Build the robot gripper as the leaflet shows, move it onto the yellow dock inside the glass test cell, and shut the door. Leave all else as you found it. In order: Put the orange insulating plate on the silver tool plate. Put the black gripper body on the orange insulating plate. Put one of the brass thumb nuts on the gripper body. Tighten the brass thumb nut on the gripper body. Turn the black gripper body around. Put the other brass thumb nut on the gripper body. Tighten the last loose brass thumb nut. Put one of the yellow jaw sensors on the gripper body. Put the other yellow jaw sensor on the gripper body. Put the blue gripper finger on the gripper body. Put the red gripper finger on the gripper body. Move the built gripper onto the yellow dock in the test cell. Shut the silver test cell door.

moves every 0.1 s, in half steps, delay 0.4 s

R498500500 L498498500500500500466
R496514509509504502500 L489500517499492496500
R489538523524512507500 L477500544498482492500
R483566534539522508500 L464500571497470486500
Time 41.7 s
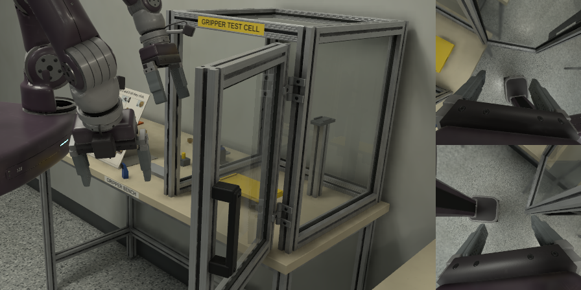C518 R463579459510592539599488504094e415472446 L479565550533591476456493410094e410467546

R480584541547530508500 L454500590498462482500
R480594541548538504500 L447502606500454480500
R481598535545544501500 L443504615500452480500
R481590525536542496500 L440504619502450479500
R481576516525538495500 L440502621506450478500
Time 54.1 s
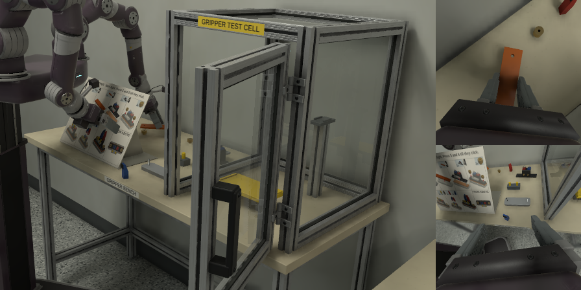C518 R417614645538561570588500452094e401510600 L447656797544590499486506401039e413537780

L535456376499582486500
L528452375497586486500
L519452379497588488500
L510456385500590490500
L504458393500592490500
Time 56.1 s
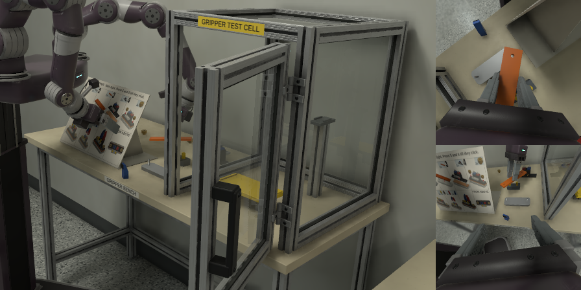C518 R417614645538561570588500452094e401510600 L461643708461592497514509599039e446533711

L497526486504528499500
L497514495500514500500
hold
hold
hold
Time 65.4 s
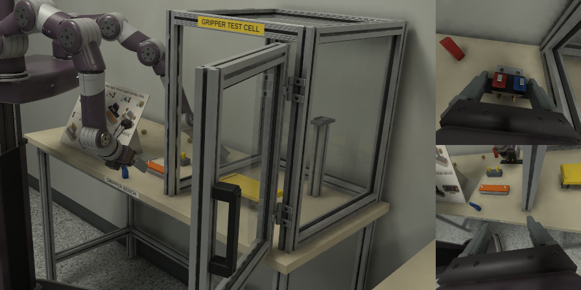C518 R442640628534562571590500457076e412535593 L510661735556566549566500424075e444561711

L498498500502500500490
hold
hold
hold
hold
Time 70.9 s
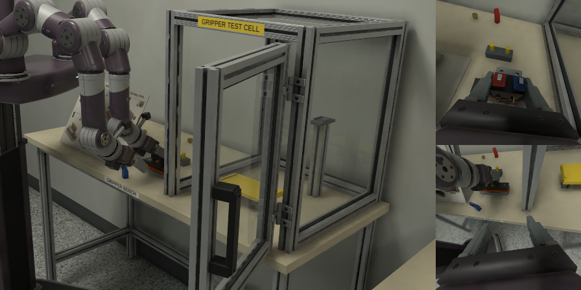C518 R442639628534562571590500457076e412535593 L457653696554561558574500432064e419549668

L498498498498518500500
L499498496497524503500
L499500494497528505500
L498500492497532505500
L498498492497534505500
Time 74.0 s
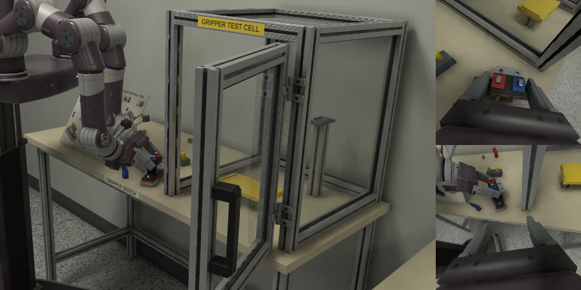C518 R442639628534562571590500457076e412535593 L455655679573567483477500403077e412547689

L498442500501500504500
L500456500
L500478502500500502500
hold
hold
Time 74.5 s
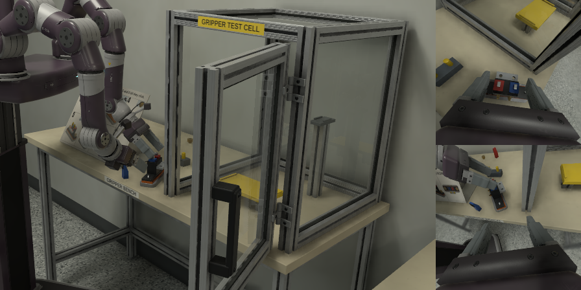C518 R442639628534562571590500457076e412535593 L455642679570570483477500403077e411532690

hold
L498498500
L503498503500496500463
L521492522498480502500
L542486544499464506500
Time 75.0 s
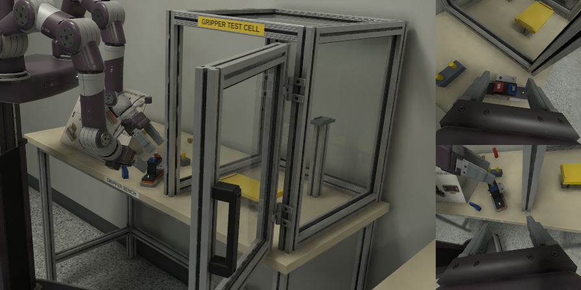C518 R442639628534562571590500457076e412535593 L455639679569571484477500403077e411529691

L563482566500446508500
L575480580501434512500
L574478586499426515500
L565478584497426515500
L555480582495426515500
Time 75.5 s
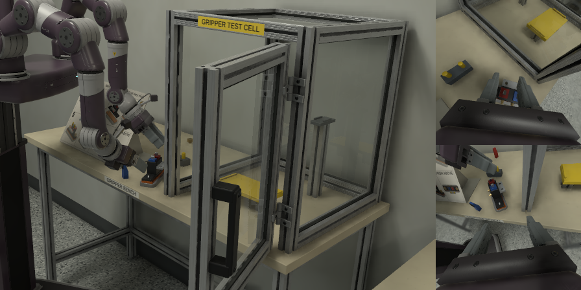C518 R442639628534562571590500457076e412535593 L463637687568573499500499400040e414527692

L545484578491428516500
L537488576489428517500
L531490577487428515500
L524494581483424514500
L519498586478422511500
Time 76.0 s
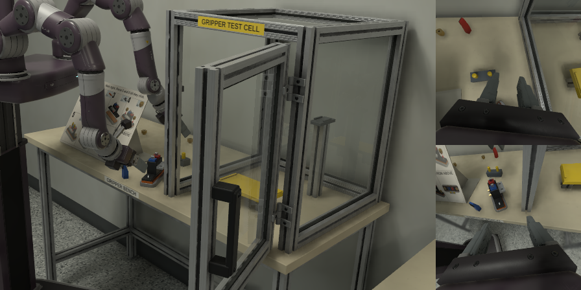C518 R442639628534562571590500457076e412535593 L479633707546582533559499420040e429521697

L510504592475420509500
L505508599475418505500
L500514604474416502500
L497520611475416497500
L491526612476418495500
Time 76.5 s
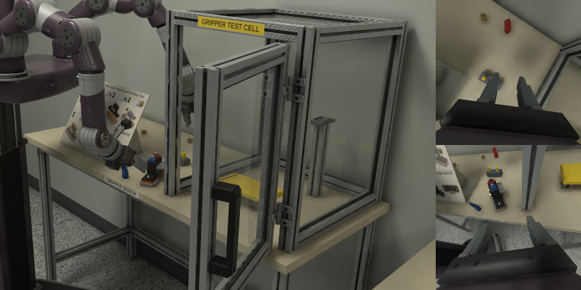C518 R442639628534562571590500457076e412535593 L486632729510593536597499476040e442520712

L486530614480420492500
L481536611483424489500
L476540607487426488500
L473546602489428488500
L473544594492432490500
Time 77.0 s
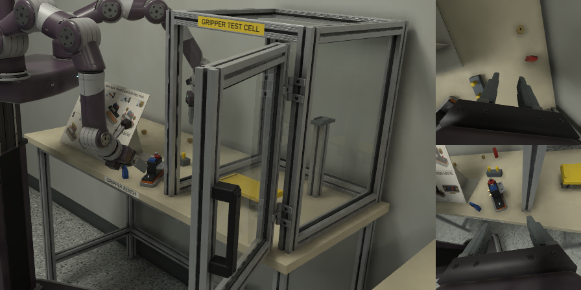C518 R442639629534562571590500457076e412535593 L485638757492599514588500548040e445529738

L476540579496442491500
L479532562498456492500
L487518535501474494500
hold
L498498498
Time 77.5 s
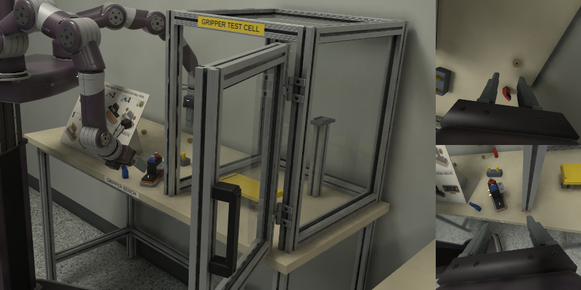C518 R442639629534562571590500457076e412535593 L479650783497600500543501590040e439542759

hold
hold
hold
hold
hold
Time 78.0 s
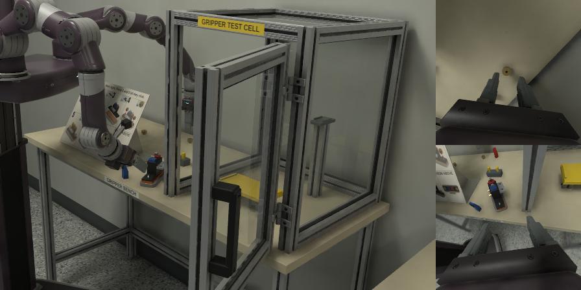C518 R442639629534562571590500457076e412535593 L478652788500600500532500595040e437545762

L499496496
hold
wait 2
L497514497500508500500
L499530494500516500500
L501544494500518500500
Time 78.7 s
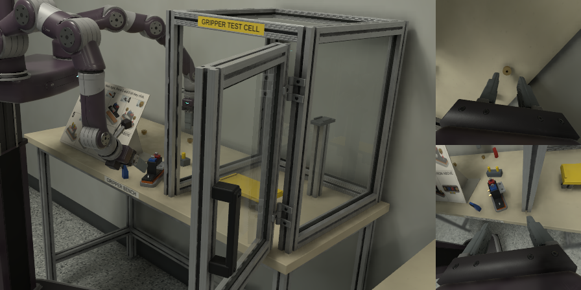C518 R442639629534562571590500457076e412535593 L478652787499600500533500595040e437544762

L501548496500516498500
L499548496500512498500
L497540497
L497530497500502500500
L498520498
L500510500
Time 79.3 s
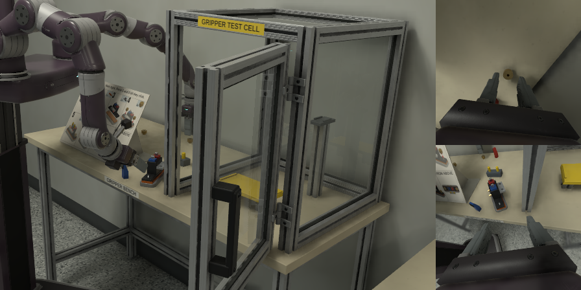C518 R442639629534562571590500457076e412535593 L478662786499600500544500590040e437556761

hold
hold
L498496498502500498460
hold
L498496498500500500500
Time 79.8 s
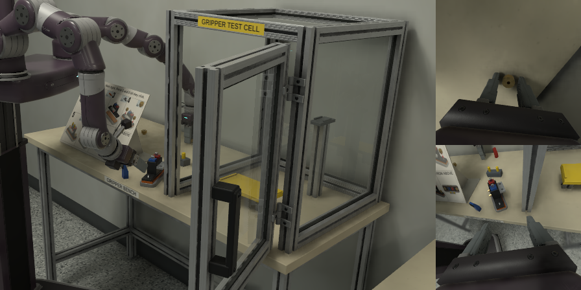C518 R442639629534562571590500457076e412535593 L479669786499600500546501589040e437563760

hold
hold
hold
L498486498
L498470498
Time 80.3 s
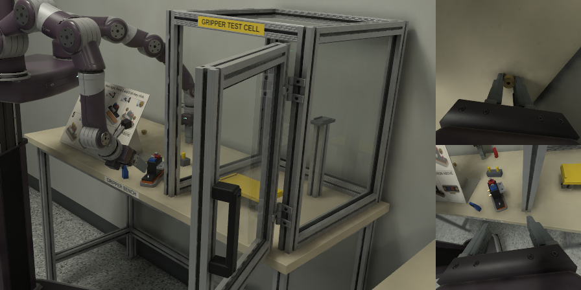C518 R442639629534562571590500457076e412535593 L479669786500600500546500589024e437562760

L498452498
L496444499
L498440498
L498446498
L498464498
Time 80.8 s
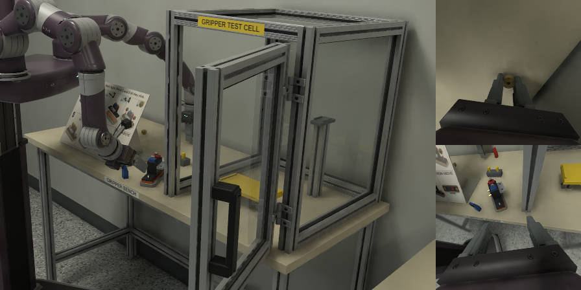C518 R442639629534562571590500457076e412535593 L479664786500600500546500589024e437556761

hold
hold
hold
B495500503
B483501510
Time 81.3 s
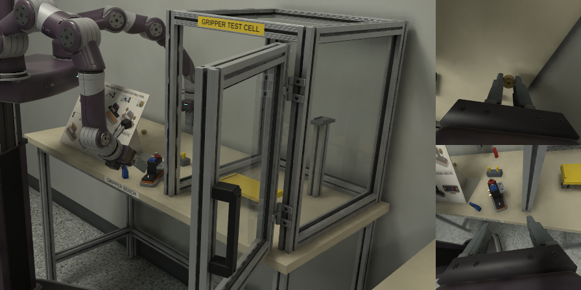C518 R442639629534562571590500457076e412535593 L478653786500600500546500589024e438545761

B468501519
B458501525
B457501526
B467501520
B484500510
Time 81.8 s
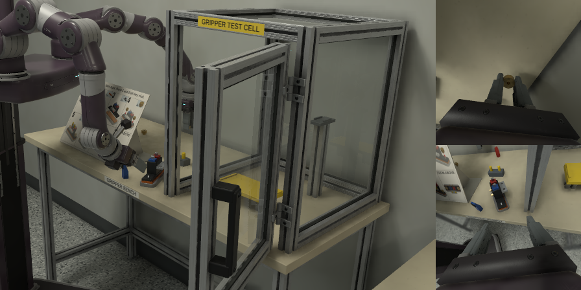C518 R439640632532562572591500459076e408535596 L471654791499600500543500590024e429545766

hold
hold
hold
hold
hold
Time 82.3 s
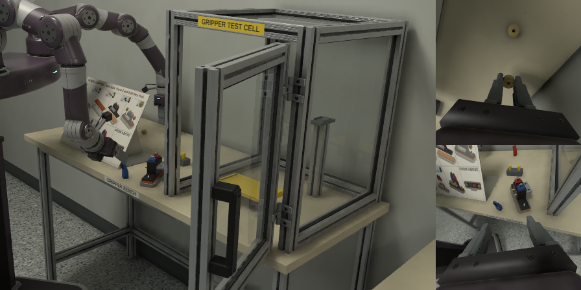C518 R426639642529562573593499464076e399535603 L449653802500600500538500592024e411546773

hold
hold
hold
hold
hold
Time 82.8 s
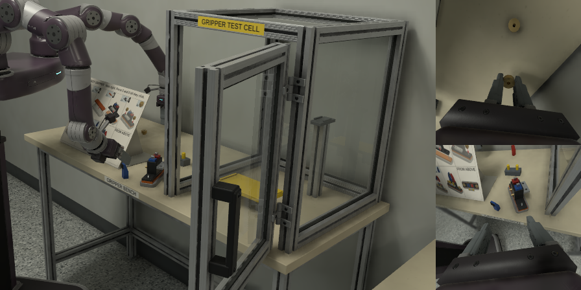C518 R426639642528562573593499464076e399535603 L449653802500600500538500592024e411545773

R511508514500496500500 L520484496500486500500
R531520528500494500500 L547474490500472500500
R550530540500492500500 L570468475500458500500
R557536547500490500500 L579468458502446500500
R560538551502488500500 L578470436502434500500
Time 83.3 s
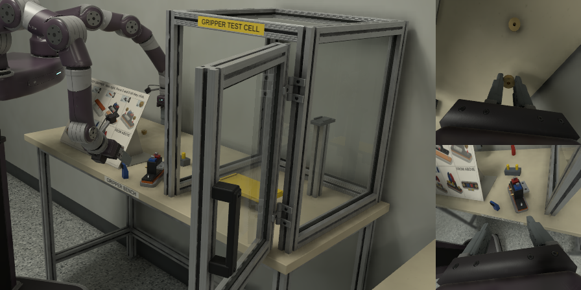C518 R428640643527562573594500465076e400536604 L452653801500600500535500594024e412546773

R558536549502490498500 L570472417502428498500
R548532543500492498500 L555476404500424498500
R540526534500492498500 L543478397500422498500
R523514520 L529486389500424498500
L518490384500424498500
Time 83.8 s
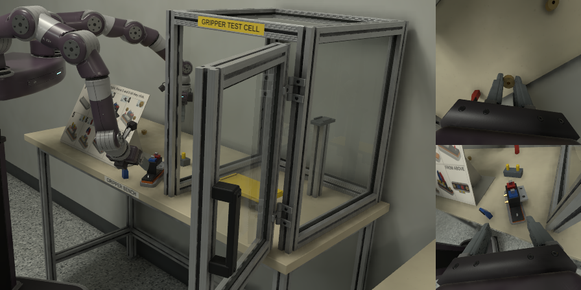C518 R443649655520561576597501474076e407549616 L471646789499600500485499599024e419550762

L507492380500424498500
R498498498 L496494378500426500500
L486498376500428500500
L476502378500430498500
L466504380498432498500
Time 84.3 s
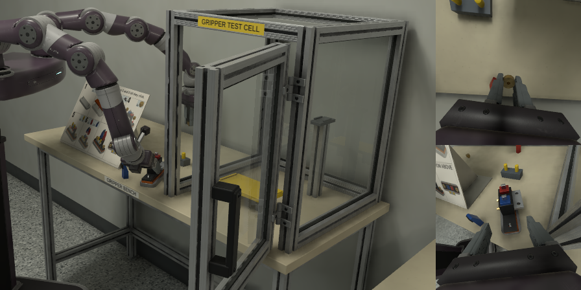C518 R448653660517561577598500478076e408555620 L479643760500600500425500567024e425544746

L461506384498436500500
L453510385498440500500
L447514389500444500500
L443520396500452500500
L443526404498458500500
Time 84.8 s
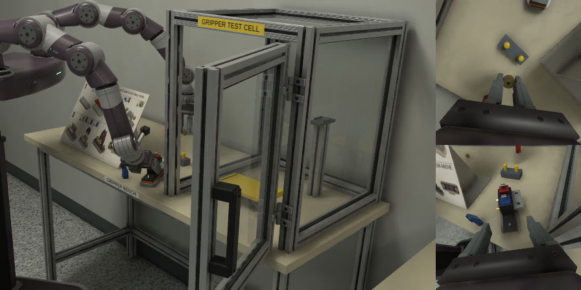C518 R448653660518561577598500478076e408555620 L474644729500600500401500511024e425536728

L451530425498468498500
L459532443498478500500
L472530467498488500500
L484526483500494500500
L493514495
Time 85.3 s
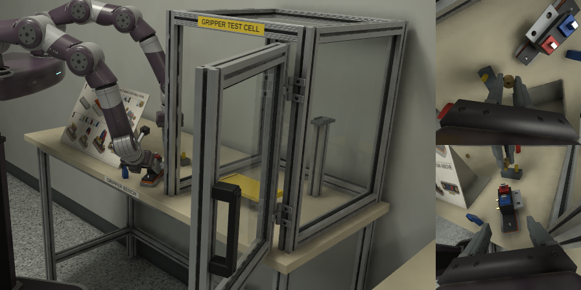C518 R448653660518561577597500478076e408555620 L461650703500600500405500470024e422535711

hold
hold
L498496500
hold
hold
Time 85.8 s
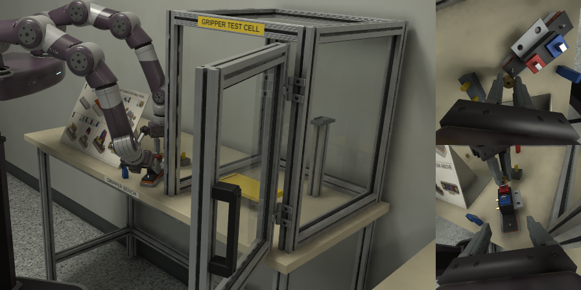C518 R448653660518561577597500478076e408555620 L457656698500600500407500464024e421539707

R502510508 L498502490498500498500
R504522518500502500500 L496506482
R503534524 L494510483
R504538526 L495508487498500500500
R503540524 L497504495
R502538520
R501530514 L498498500
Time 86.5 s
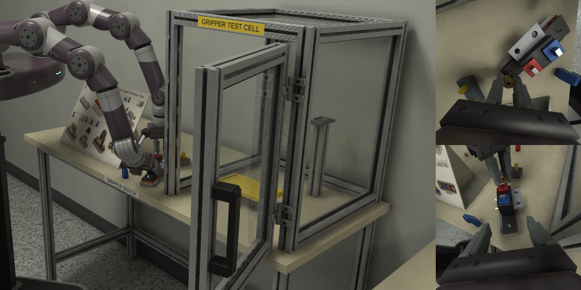C518 R449657663518561577597500477076e408560623 L457657695500600499407500464024e421540706

R500522510
hold
hold
R498498500
R498498500500502500464
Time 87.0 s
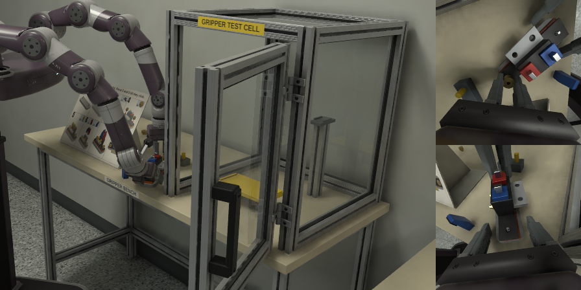C518 R450666667518561577597500477076e406570626 L456658695500600499407500464024e421541705

hold
hold
hold
hold
hold
hold
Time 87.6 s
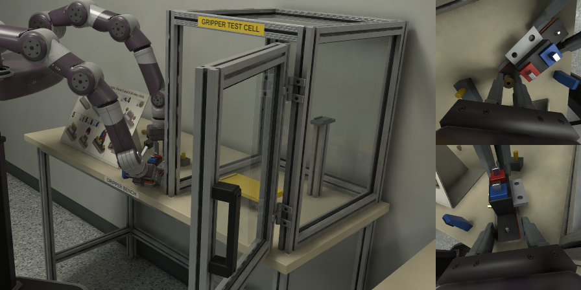C518 R450667668519561577597500476058e406570626 L456658695500600499407500464024e421541705

hold
L498498502
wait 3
L498500500
R498498500 L498502500
L498504500
L498504500500498498500
L496504501
L496504501
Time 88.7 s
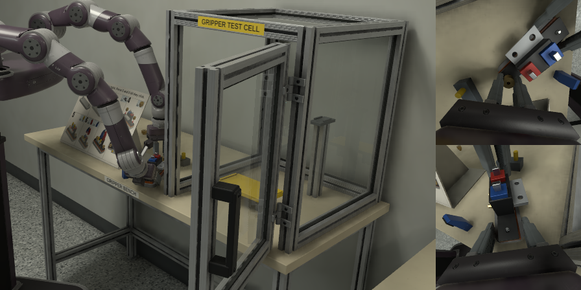C518 R450667668519561577597500476058e406570626 L456658695500600499407500464024e421541705

hold
L498502500
hold
hold
L498500500500546500500
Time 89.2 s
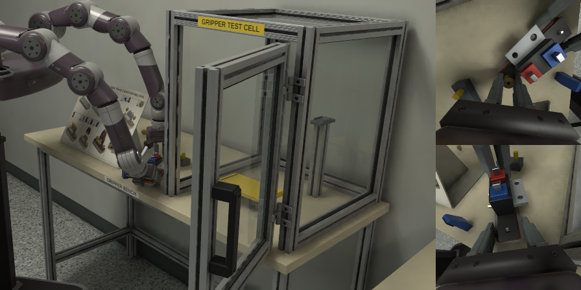C518 R450667668518561577597500476058e406570626 L456660695501600499407500463024e421542705

L500500500500594500500
L500500500500616500500
L500500500500618500500
L500500500500618500500
L500500500500618500500
L498500498500618500500
